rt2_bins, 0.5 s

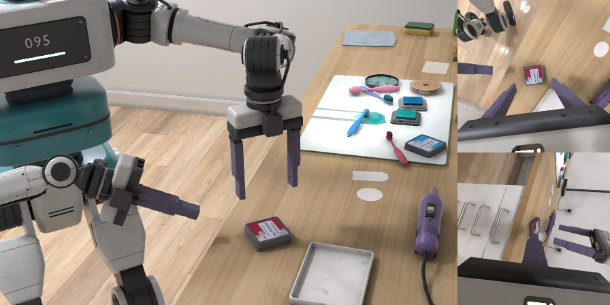R 428 188 69, 37 83 -41, 16 37 91, 0. L 494 317 121, 0 0 -100, 9 100 0, 96. Camera 1435 -189 742, -81 37 -46, 44 90 -5

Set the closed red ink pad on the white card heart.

1 128 128 128 128 128 128 254 128 128 128 128 128 128 65
